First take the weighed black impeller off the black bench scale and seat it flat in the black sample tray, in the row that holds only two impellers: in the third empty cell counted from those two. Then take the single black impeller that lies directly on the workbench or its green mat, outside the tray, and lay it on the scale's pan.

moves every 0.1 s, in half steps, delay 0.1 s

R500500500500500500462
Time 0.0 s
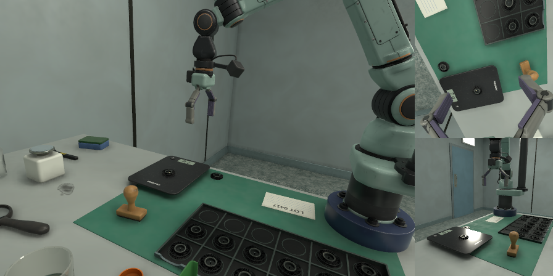C518 R500533381500600500456500410092e560453371

R492508510500494500500
R480522526500486500500
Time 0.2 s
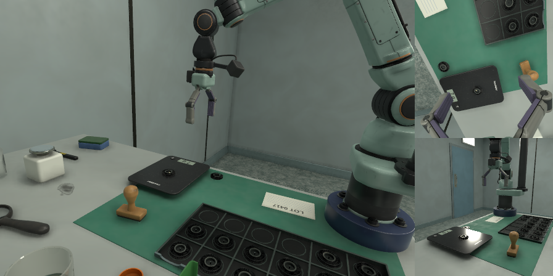C518 R500533381500600500456500410088e560453371

R461542549500474500500
R445558568500464500500
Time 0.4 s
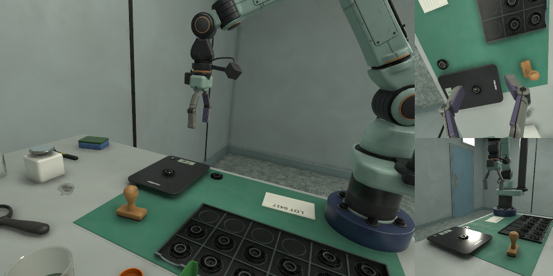C518 R498535383500600500460500408055e559454372

R437572583500456500500
R432582588500452500500
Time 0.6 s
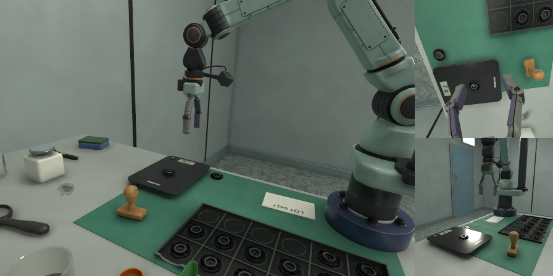C518 R493540389500600500470500405054e554458374

R434592587501452502500
R435600583501452502500
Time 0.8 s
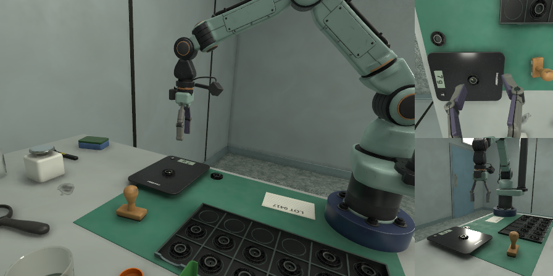C518 R487547397501600500484500401054e547465378

R446602572501452502500
R458600554500452500500
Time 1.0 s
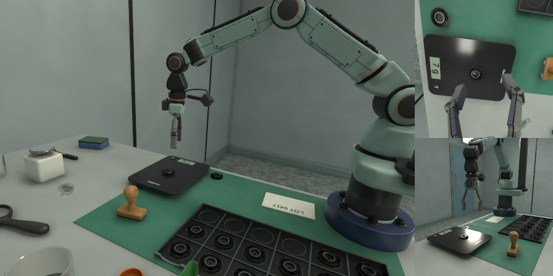C518 R482555403500600500498500400054e541474382

R474584536500458500500
R484566519501466502500
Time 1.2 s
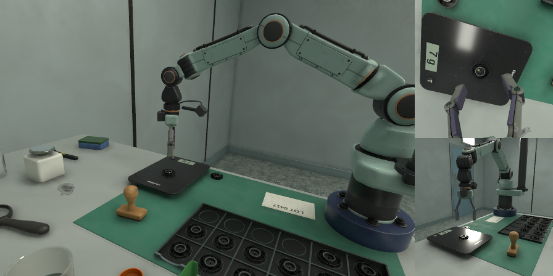C518 R478564408501600500512500401054e536483385

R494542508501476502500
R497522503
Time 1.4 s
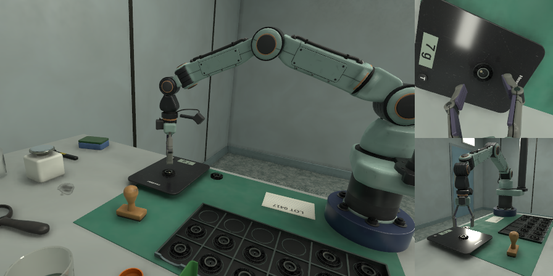C518 R477569409500600500521500402054e534489387

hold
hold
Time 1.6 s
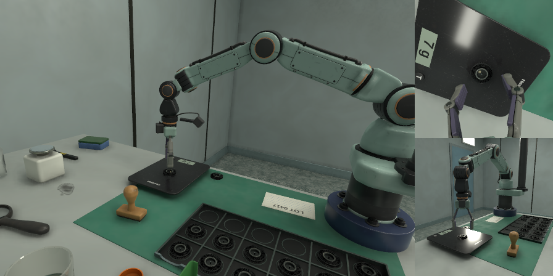C518 R477571410500600500525500403054e534491387

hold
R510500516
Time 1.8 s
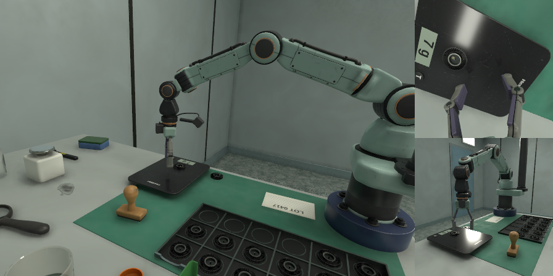C518 R477571410500600500525500403054e533491387

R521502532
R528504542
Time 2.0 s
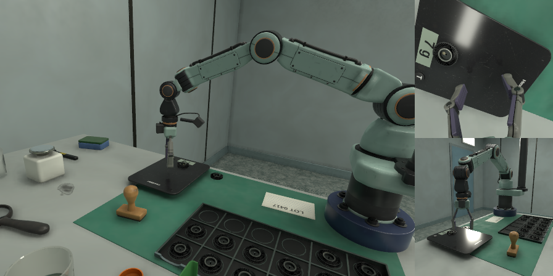C518 R478571411500600500525500403054e534491387

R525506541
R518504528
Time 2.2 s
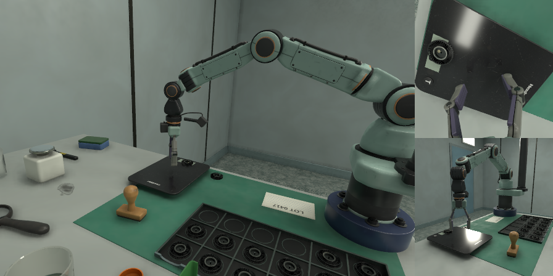C518 R480571414500600500525500403054e534490389

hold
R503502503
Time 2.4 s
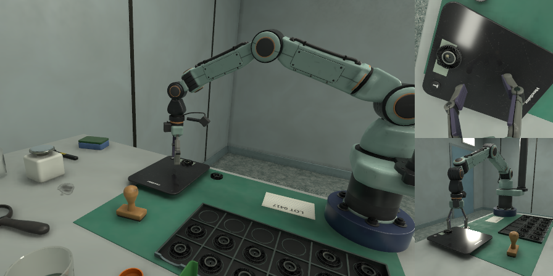C518 R482572417500600500525500403054e535490390

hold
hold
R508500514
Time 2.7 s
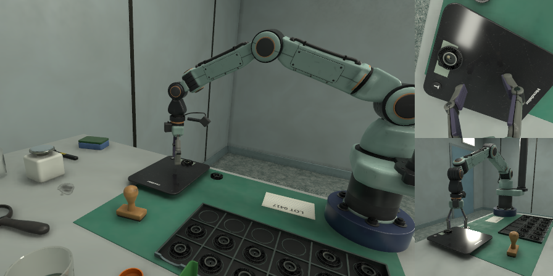C518 R482572417500600500525500403054e535490390

R518498530
R532496554
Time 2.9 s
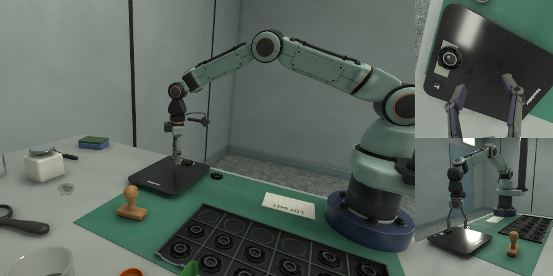C518 R482572417500600500525500403054e535490391

R539496564
R536500561
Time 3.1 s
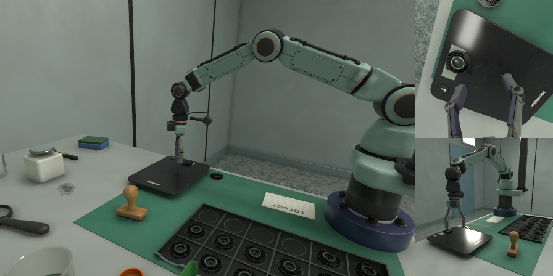C518 R484571421500600500525500403054e536490392

R529504546
R518504528
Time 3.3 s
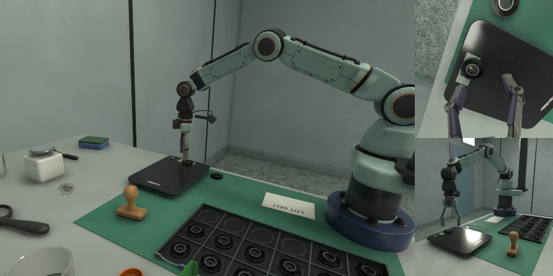C518 R487571427500600500525500403054e538489395

hold
hold
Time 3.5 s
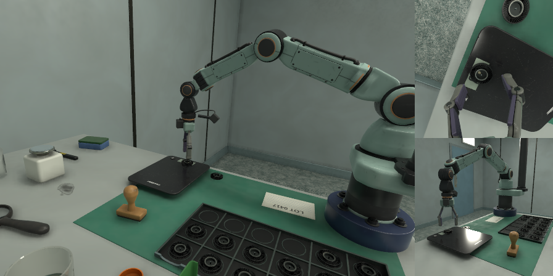C518 R489572430500600500525500403054e538490397

R500500500
hold
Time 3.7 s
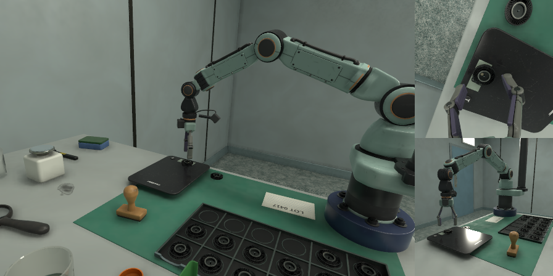C518 R490572431500600500525500403054e538490397

hold
R500510500
R500520500
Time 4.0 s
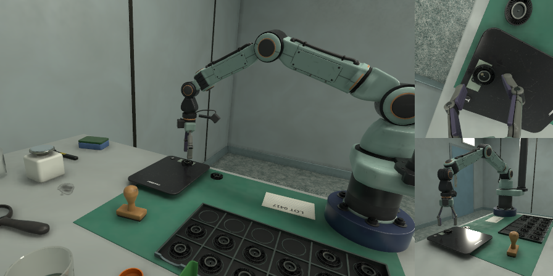C518 R490572430500600500525500403054e538490397

R500530500
R498530501
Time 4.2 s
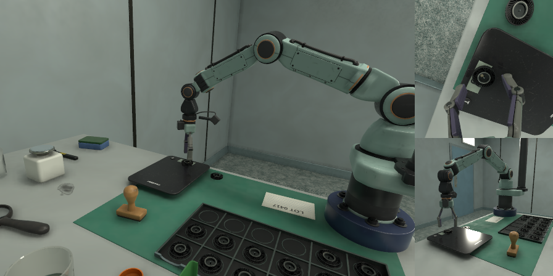C518 R490574430500600500525500403054e538490397

R498526501
R500518500
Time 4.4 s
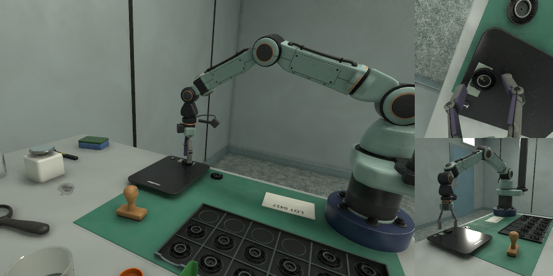C518 R490576430500600500525500403054e538492398

R500510500
hold
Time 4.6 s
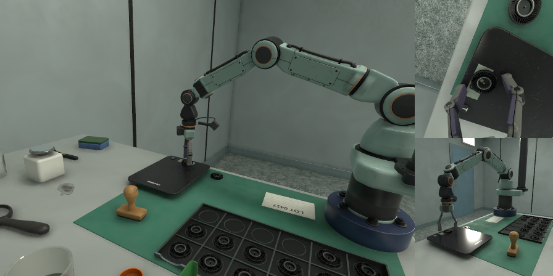C518 R490578430500600500525500403054e537493398

hold
hold
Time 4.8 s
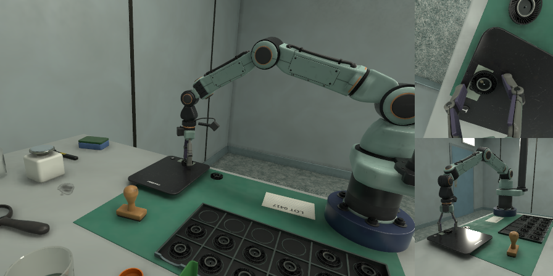C518 R490578430500600500525500403054e537494398

R500502500500500500460
R500502500500500500460
R500500500500500500460
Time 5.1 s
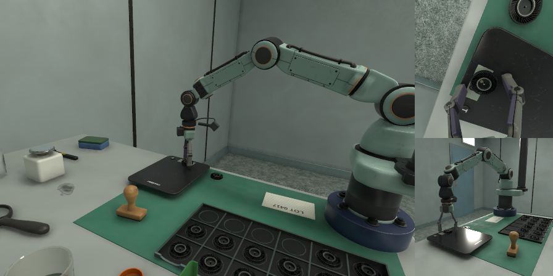C518 R490578430500600500525500403052e537494398

R500500500500500500460
R500500500500500500490
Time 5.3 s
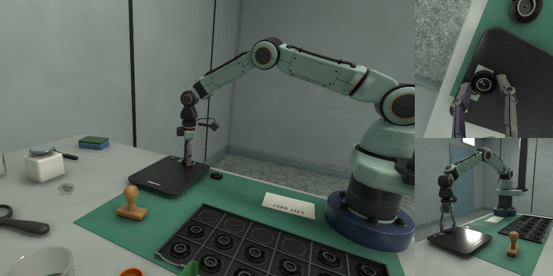C518 R490578430500600500525500403039e537494398

R500500500500500500490
R500500500500500500490
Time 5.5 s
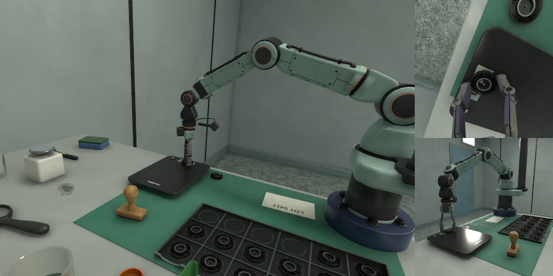C518 R490578430500600500525500403039e537494398

hold
hold
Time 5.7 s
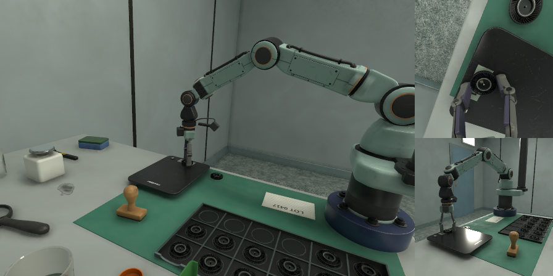C518 R490578430500600500525500403039e537494398

hold
hold
